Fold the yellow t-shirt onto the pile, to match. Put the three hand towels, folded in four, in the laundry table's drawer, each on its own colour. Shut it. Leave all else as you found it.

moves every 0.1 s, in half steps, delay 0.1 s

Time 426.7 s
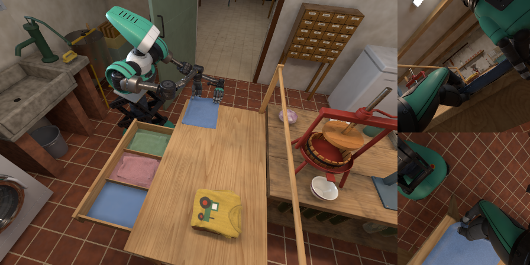C550 R499730532484567427514574565002t514535625i521548625m504557625r487547622l472590609e461676481 L541730524482554418511584553000t516463625i522449626m504449627r488453622l473451610e481715608

Li498513495
Lt501478492
Rt502510497
hold
R499496498 L500498500502500499500
R499486496506500498500 L500486497509500498500
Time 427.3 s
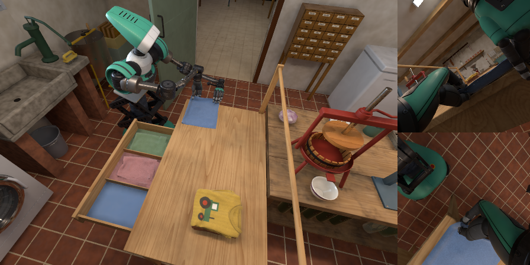C550 R499730532484567427514574565002t514535625i521548625m504557625r487547622l472590609e461676481 L541730524482554418511584553000t516464625i524450626m504449627r488453622l473451610e481715608

R497474493512500498500 L498474494513500497500
R497462490516500498500t502511497i500495498e496478463 L497460490515500496500
R497456490516500498500t502512497i500494498e494464461 L496456488515500496500
R497452490515500496500t502513496m500499500e493466462 L497450490516500498500
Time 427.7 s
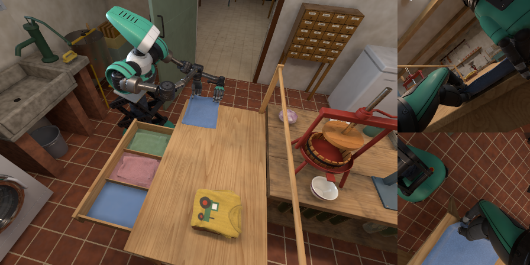C550 R499726531485572432515569570001t514535625i521548625m504555624r487547622l472590609e460674476 L541726522483560422513580559000t516464625i524451625m504449627r488453622l473451610e482713611

R497452490515502496500t502514495i499493497 L497452487516500498500
R498452488516502498500t502515495i498492497m500498500 L498452488517500496500
R497456487516500498500t502515495i498491496 L497456490516500495500
R497464490516500498500t503516495i498490496m500498499 L497462493515500496500
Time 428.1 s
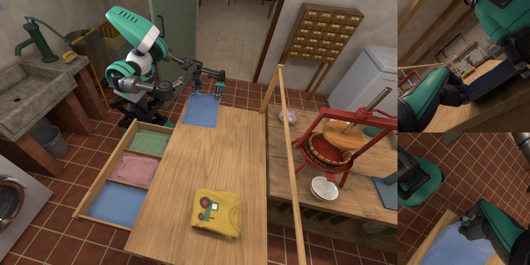C550 R499717529487579440517561577000t514538624i522549625m504555625r487547622l472590609e458669469 L540716520484569430515572568000t516464625i524451625m504449627r488453622l473451610e485707613

R495472494513500497500t503516494i498489495 L498472494515500496500e515472509
R498484497t503517494i498488495 L499484496
R499494498503500500500m500498499
hold
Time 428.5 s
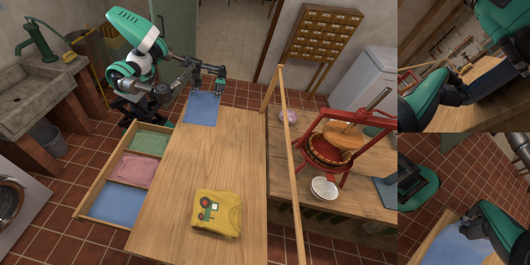C550 R498711528489585448518553583000t513539624i522550626m504554625r487547622l472590609e457668464 L540711519487576437517565574000t516464625i524451625m504449627r488453622l473451610e488702615

Rt503517494 L500498500500500500500
hold
R499496498m500497499 L499496498
R499480496509500498500 L498480497507500499500
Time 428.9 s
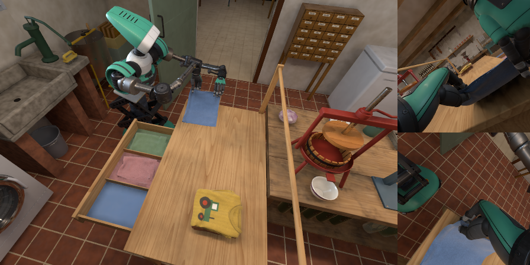C550 R498711528489585448518553583000t513539624i523550626m504554625r487547622l472590609e457669463 L540711519486576437516565574000t516464625i524451625m504449627r488453622l473451610e488702615

R498462491515500496500 L497462493516500498500
R494446487519500495500 L497444487519500495500
R495436484520500497500 L498436484519500495500
R495430484522500495500e483484465 L496428483519500495500
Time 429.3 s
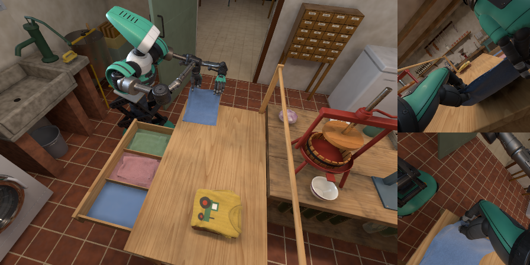C550 R498705527491589456519545587000t513539624i523550626m504554625r487547622l472590609e455668459 L540704518488582443517558580000t516464625i524451625m504449627r488453622l473451610e490698614

R495430484520500497500 L496426483519500495500
R495430484520500497500 L495430484520500497500
R495434484520502497500 L497432487519500498500e520442477
R496438485517502496500 L497436487517500496500
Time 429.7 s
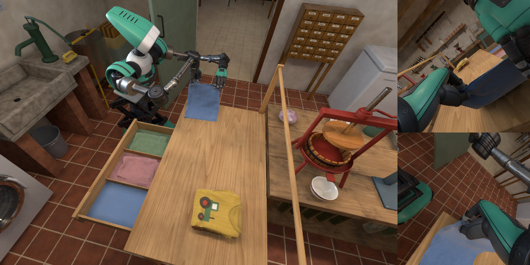C550 R497692524493594468520533592000t513539624i523550626m504554625r487547622l472590609e451665453 L539692515490588454519547586000t515462625i524451625m505451626r488453622l473451610e495688610

R496440488513500497500 L498438488515500496500
R497442490512500498500 L497442490512500496500
R498442488512500498500 L497440490512500496500
R498442488512500498500 L498440488513500497500
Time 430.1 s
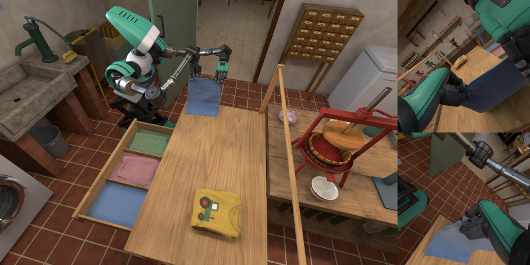C550 R497678522496598480521520596000t513539624i523550626m504554625r487548622l472590609e449663450 L539678513492593465520536591000t515462625i524451625m505451626r488453622l473451610e498677605

R497442487510500497500 L497440487513500497500
R497444487510500497500e492480493 L496444488513500497500
R498448488512500498500e492482493 L495446491512500496500
R497452493512500498500 L497452493512500496500
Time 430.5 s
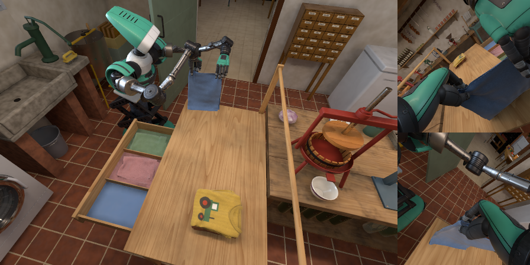C550 R496668520497599487521513597000t513539624i523550626m504554625r487548622l472590609e448660449 L539668511494596473521528594000t515462625i524451625m505451626r488453622l473451610e500667597

R497460493512500498500 L497460493513500497500
R498466494513500497500 L498466491513500497500
R499474493510500497500 L499472493512500496500
R499486496506500498500 L499484496
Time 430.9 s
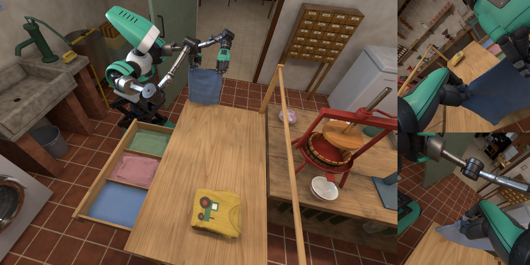C550 R496658518499600497521503598000t513540624i523550626m504554625r487548622l472590609e447658448 L538658509496598483521518596000t515462625i524451625m505451626r488453622l473451610e499658591

hold
hold
hold
L500498500501500502500
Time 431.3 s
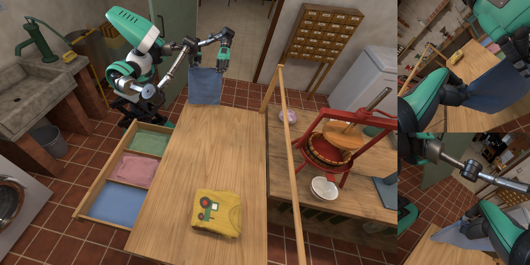C550 R496656518500600499521500598000t513540624i523550626m504554625r487548622l472590609e447658447 L538656509497599486521514597000t515462625i524451625m505451626r488453622l473451610e498655589

hold
L499498498500500500500
hold
R498498501
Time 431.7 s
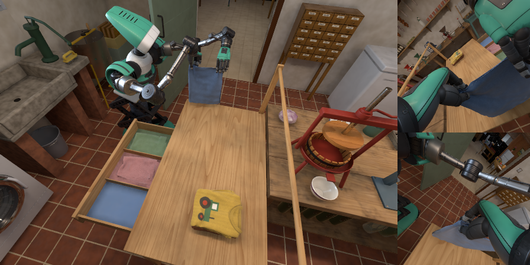C550 R496656517500600499521500598000t513540624i523550626m504554625r487548622l472590609e447658447 L538656509497599486521514597000t515462625i524451625m505451626r488453622l473451610e498655588

hold
hold
B497499500
B487494500
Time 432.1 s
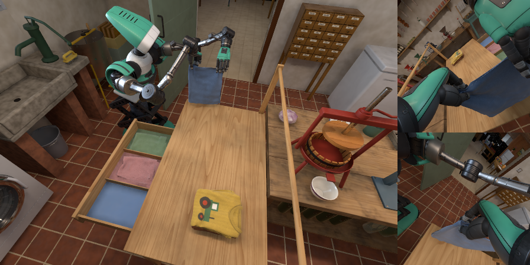C550 R496656518500600499521501598000t513540624i523550626m504554625r487548622l472590609e447658447 L538656509497599486521514597000t515462625i524451625m505451626r488453622l473451610e498655588

B474486500
R489494499502500499500 B461479500
B454476500
B452475500
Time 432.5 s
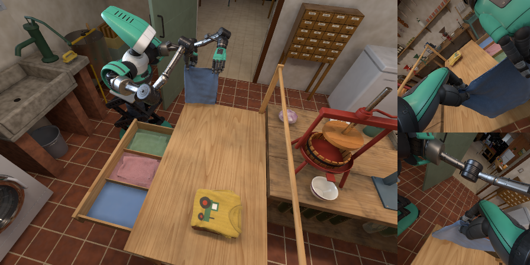C550 R487657517500600500521501598000t513540624i523550626m504554625r487548622l472590609e436658446 L529657508496599486521515597000t515462625i524451625m505451626r488453622l473451610e488655587

L500500503 B457478501
R507504502 B467483501
B482490500
B493494500
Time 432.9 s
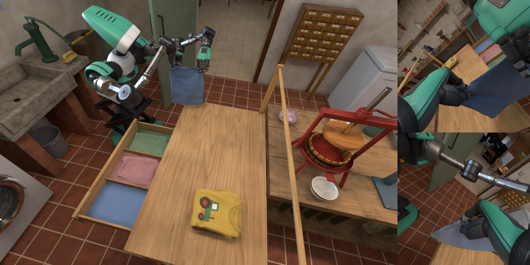C550 R465656514501600500521500598000t513540624i523550626m504554625r487548622l472590609e417658443 L507655505498599486521514597000t515462625i524451625m505451626r488453622l473451610e468655585

B497491500
B496481500
B494471500
B492463500
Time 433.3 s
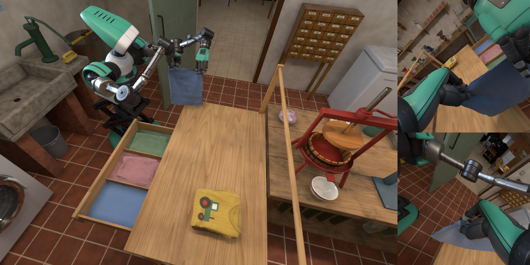C550 R464657512499600500521501598000t513540624i523550626m504554625r487548622l472590609e413658440 L506657503496599486521515597000t515462625i524451625m505451626r488453622l473451610e465655581

B490456500
B489450500
B488445500
B487442500
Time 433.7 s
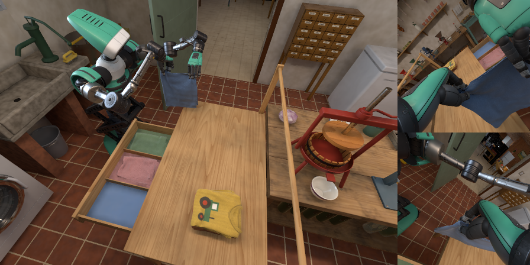C550 R453656496500600500521500598000t513540624i523550626m504554625r487548622l472590609e404658425 L495656487497599486521514597000t515462625i524451625m505451626r488453622l473451610e455655566

B487440500
R496498498 B487440500
B487442500
B488446500
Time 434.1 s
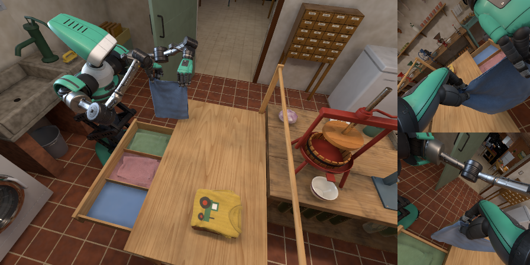C550 R439656474500600500521500598000t513540624i523550626m504554625r487548622l472590609e390658404 L481656466497599486521514597000t515462625i524451625m505451626r488453622l473451610e442655545

B489452500
B491458500
B492466500
B495475500
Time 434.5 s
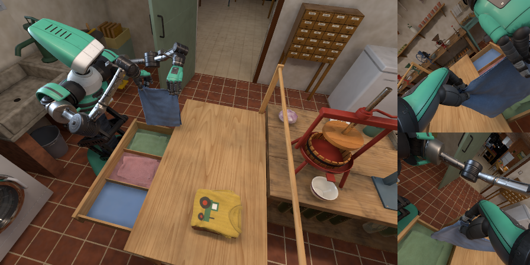C550 R428656457500600500521500598000t513540624i523550626m504554625r487548622l472590609e379658387 L470656448497599486521514597000t515462625i524451625m505451626r488453622l473451610e430655528

B497485500
B499493500
B500493500
B502486500
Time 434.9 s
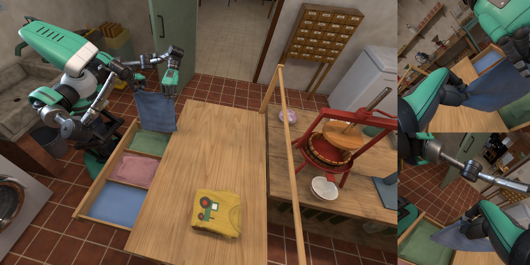C550 R424656450500600500521500598000t513540624i523550626m504554625r487548622l472590609e375658380 L466656442497599486521514597000t515462625i524451625m505451626r488453622l473451610e427655522

B504476500
B505467500
B506458500
B507450500
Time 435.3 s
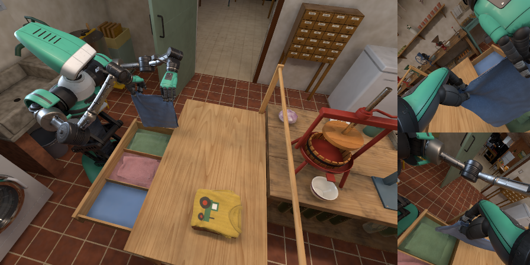C550 R423656443500600500521500598000t513540624i523550626m504554625r487548622l472590609e373658371 L465656434497599486521515597000t515462625i524451625m505451626r488453622l473451610e425655513

B508443500
B508438500
B509433500
B510430500
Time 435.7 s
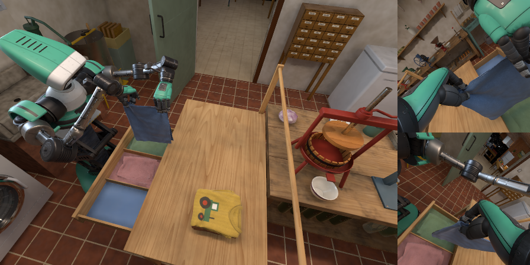C550 R418656420500600500521500598000t513540624i523550626m504554625r487548622l472590609e369658349 L460656412497599486521514597000t515462625i524451625m505451626r488453622l473451610e420655491

B510427500
B510427500
B510428500
B510430500
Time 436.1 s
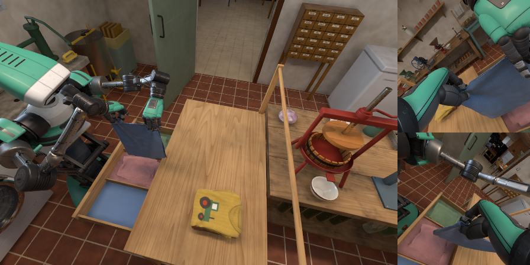C550 R412656391500600500521500598000t513540624i523550626m504554625r487548622l472590609e362658320 L454656382497599486521514597000t515462625i524451625m505451626r488453622l473451610e414655462

B509433500
B509438500
B508444500
B507451500
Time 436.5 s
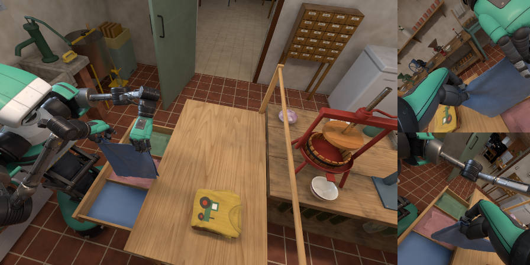C550 R406656363500600500521500598000t513540624i523550626m504554625r487548622l472590609e356658293 L448656355497599486521514597000t515462625i524451625m505451626r488453622l473451610e408655435

B505458500
B504467500
B503476500
B502486500
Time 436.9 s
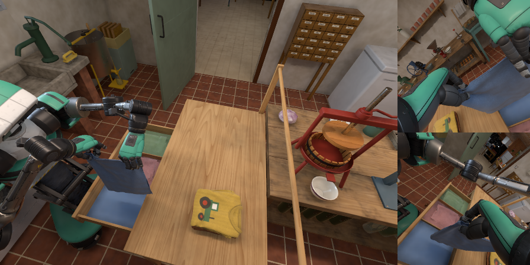C550 R402656346500600500521500598000t513540624i523550626m504554625r487548622l472590609e353658276 L444656337497599486521514597000t515462625i524451625m505451626r488453622l473451610e404655417

hold
hold
hold
hold
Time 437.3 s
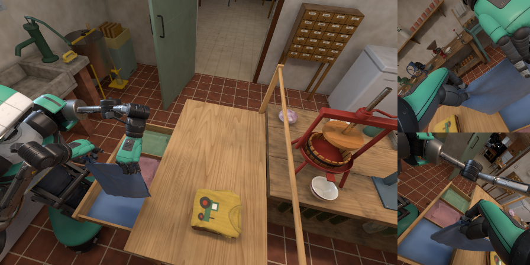C550 R401656342500600500521500598000t513540624i523550626m504554625r487548622l472590609e352658272 L443656334497599486521514597000t515462625i524451625m505451626r488453622l473451610e403655413

hold
hold
hold
hold
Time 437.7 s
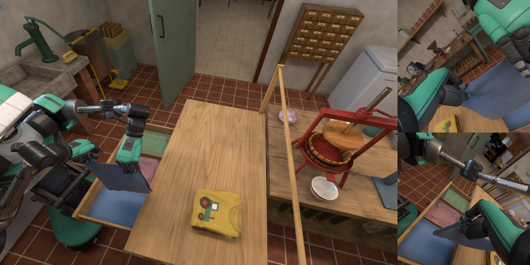C550 R401656343500600500521500598000t513540624i523550626m504554625r487548622l472590609e352658272 L443656334497599486521514597000t515462625i524451625m505451626r488453622l473451610e403655414

hold
hold
hold
hold
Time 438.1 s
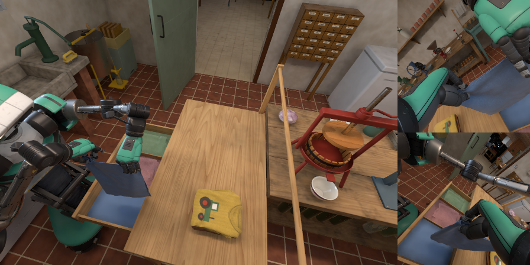C550 R401656343500600500521500598000t513540624i523550626m504554625r487548622l472590609e352658272 L443656334497599486521514597000t515462625i524451625m505451626r488453622l473451610e403655414

hold
hold
hold
hold
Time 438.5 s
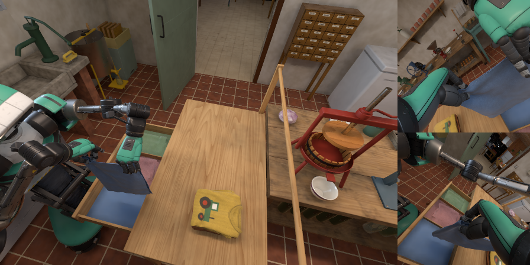C550 R401656343500600500521500598000t513540624i523550626m504554625r487548622l472590609e352658272 L443656334497599486521514597000t515462625i524451625m505451626r488453622l473451610e403655414

hold
hold
hold
hold
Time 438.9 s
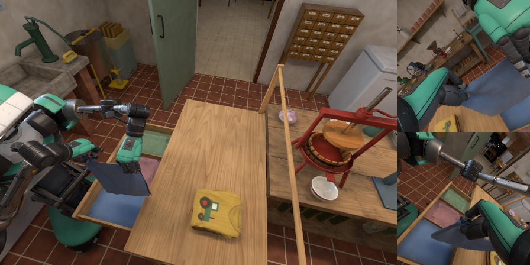C550 R401656343500600500521500598000t513540624i523550626m504554625r487548622l472590609e352658272 L443656334497599486521514597000t515462625i524451625m505451626r488453622l473451610e403655414

hold
hold
hold
hold
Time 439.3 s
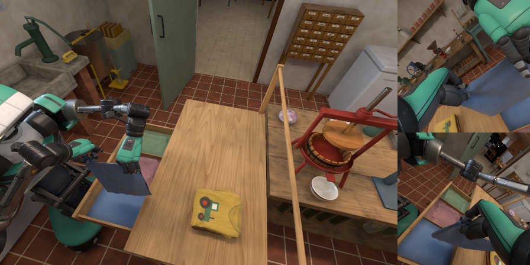C550 R401656343500600500521500598000t513540624i523550626m504554625r487548622l472590609e352658272 L443656334497599486521514597000t515462625i524451625m505451626r488453622l473451610e403655414

hold
hold
hold
hold
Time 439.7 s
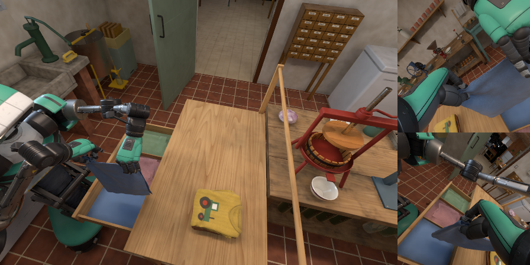C550 R401656343500600500521500598000t513540624i523550626m504554625r487548622l472590609e352658272 L443656334497599486521514597000t515462625i524451625m505451626r488453622l473451610e403655414

R485506507502500499500 L484506505506500498500
R470514514504500499500 L466514512512500498500
R454518519504500499500 L454520519515500496500
R446520522504500499500 L448522521515500496500
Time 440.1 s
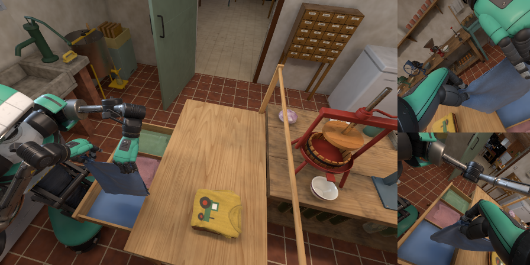C550 R397658345501600502521498598000t513540624i523550626m504554625r487547622l472590609e351660271 L439658336498600491521509597000t515462625i524451625m505451626r488453622l473451610e404656416

R445524524504500499500 L448526524515500496500
R450526524506500501500 L450530524514500499500
R461528521506500501500 L462532520514500499500
R474532516506500501500 L473534514514500499500
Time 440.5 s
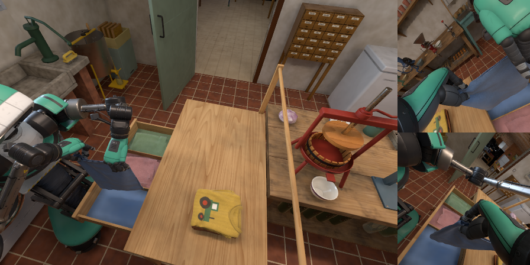C550 R387663350501600505521495598000t513540624i523550626m504554625r487547622l472590609e348665267 L429664341501600501521499598000t515462625i524451625m505451626r488453622l473451610e404661424

R487538513507500499500 L487538510514500499500
R497542510509500498500e486530486 L496542508512500498500e499508511
R502548509509500498500 L502550509509500498500
R500554510509500498500 L502554509509502498500
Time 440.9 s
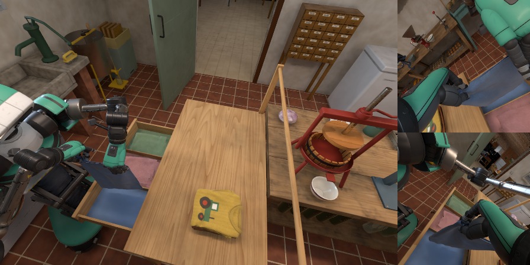C550 R385670352502600509521490597000t513540624i523550626m504554625r487547622l472590609e346671264 L426671343502600509521490597000t515462625i524451625m505451626r488453622l473451610e404663426

R501558507509500498500 L503558507509500498500
R499556506512500498500 L502558503509500498500
R500554503512500498500 L501556502510500497500
R498552501509500498500 L498552501510500497500
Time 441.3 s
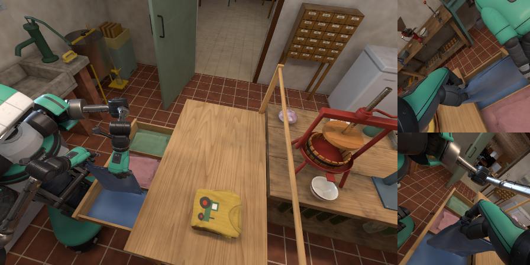C550 R385683354503598517521483596000t513540624i523550626m504554625r487548622l472590609e342680261 L427684345504599516521483596000t515462625i524451625m505451626r488453622l473451610e404667429

R498548494506500498500 L499548496509500498500
R496544488506500498500 L496544488
R494538477506500498500 L494540477504500499500e502508486
R492536471504500499500 L492538471504500499500e502504480
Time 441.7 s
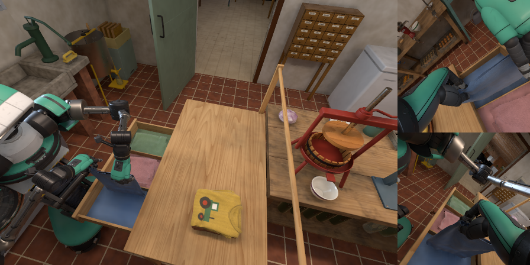C550 R385693353505597522520478595000t513540624i523550626m504554625r487548622l472590609e336687259 L427694344505598521521478595000t515462625i524451625m505451626r488453622l473451610e404671428

R491536466504500499500 L491536466506500498500
R491536466504500499500 L491536466
R493536465e455508479 L493536465
R494538467 L493538465
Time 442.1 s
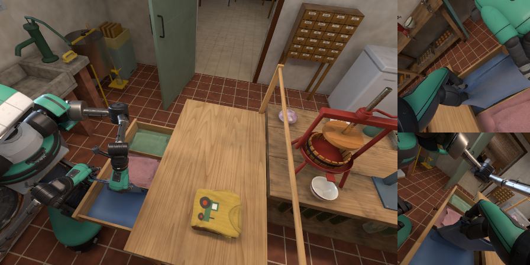C550 R383700346506597525520474595000t513540624i523550626m504554625r487548622l472590609e327692255 L425702337506597525521475594000t515462625i524451625m505451626r488453622l473451610e404672423

R493540465498500501500 L491540463
R492540461496500501500 L491540463497500500500
R492540458 L492540461
R492542461 L489542460497500500500
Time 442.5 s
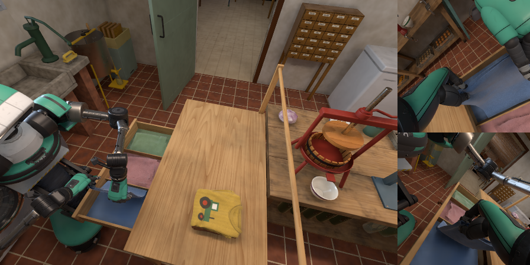C550 R382709338505597524520476595000t513540624i523550626m504554625r487548622l472590609e318693251 L423710329505597524521475595000t515462625i524451625m505451626r488453622l473451610e404676418

R492542461498500501500 L489540460497500500500
R490538459 L492538461
R492536461496500501500 L493536462497500500500
R491536463 L491534463
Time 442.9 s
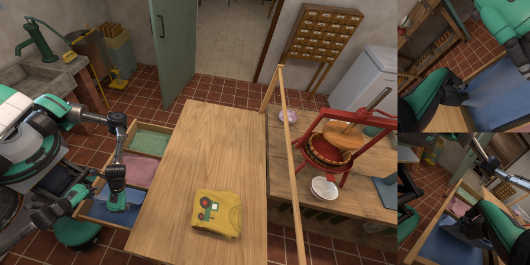C550 R380717330505597523520477595000t513540624i523550626m504554625r487547622l472590609e310694249 L422718321505597523521477595000t515462625i524451625m505451626r488453622l473451610e403679412

R491532466 L492532468497500500500
R492526471498500501500 L493526472
R494522477 L494520477497500500500
R496518483497500500500 L496516483497500500500
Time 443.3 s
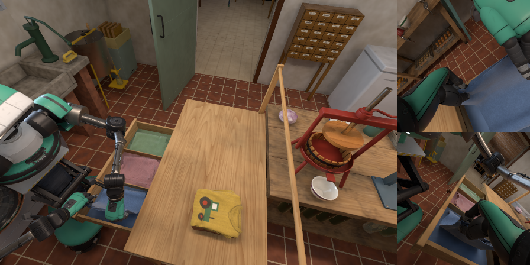C550 R378723323504598521521478595000t513540624i523550626m504554625r487547622l472590609e304694247 L420725315505598522521478595000t515462625i524451625m505451626r488453622l473451610e402682406

R497510490 L497510490
hold
hold
hold
R500498500
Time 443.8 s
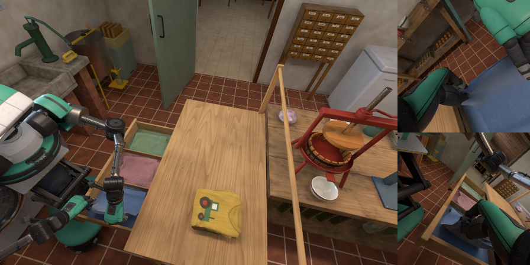C550 R378725321505598520520479596000t513540624i523550626m504554625r487547622l472590609e302693247 L420726313505598521521479596000t515462625i524451625m505451626r488453622l473451610e401683405

R499498496 L502500499
R497500490503500500500 L501500494
R495502484 L498500491503500500500
R494502479503500500500 L497500490
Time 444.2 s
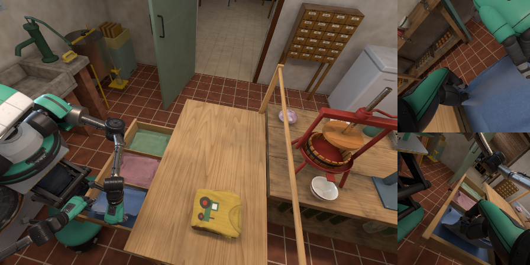C550 R378725320505598521520478595000t513540624i523550626m504554625r487548622l472590609e301693247 L420727312505598521521479596000t515462625i524451625m505451626r488453622l473451610e401684404

R494500477504500499500 L496500488504500499500
R494500474 L498502488
R493502472 L497500487504500499500
R493502472503500500500 L497500487
